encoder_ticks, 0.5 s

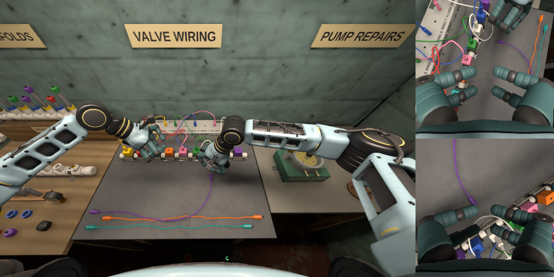R joints 80 33 -92 109 82 -67 14, 417 -5 96, 2 31 -95, 47 84 28, 16, tips 18 -16 109, 19 16 109, -19 16 109, -19 -16 109. L joints 43 65 -40 120 95 -73 60, 440 161 189, 15 -57 -81, -96 -26 0, 22, tips 19 19 109, 19 -19 109, -19 -19 109, -19 19 109. Torso joints 693. Base. Head 0 49. Camera 132 1 591, 66 0 -75, 0 -100 0
2955,2424,998,3286,2983,1280,2208,16,18,-16,109,19,16,109,-19,16,109,-19,-16,109,2537,2789,1598,3419,3127,1222,2733,22,19,19,109,19,-19,109,-19,-19,109,-19,19,109,693,0,0,2048,2047,2602

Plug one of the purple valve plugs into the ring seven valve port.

2993,2352,901,3321,2784,1223,2199,16,18,-16,109,19,16,109,-19,17,109,-19,-17,109,2537,2789,1598,3419,3127,1222,2734,22,19,20,109,19,-19,109,-19,-19,109,-19,19,109,693,0,0,2048,2047,2602
